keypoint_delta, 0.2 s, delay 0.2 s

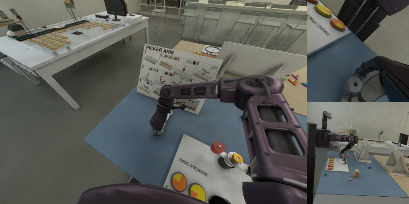R 31 486 214, 0 100 0, -48 0 -88, 31, tips 13 16 105, 20 59 106, 5 60 105, -9 34 56, -18 32 50. Base. Camera 511, 0 78 63, 100 0 0

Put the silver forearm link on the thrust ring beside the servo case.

R500498501491499483509499515t503531489i498485495m500486494r500500497l501500498 B500500500
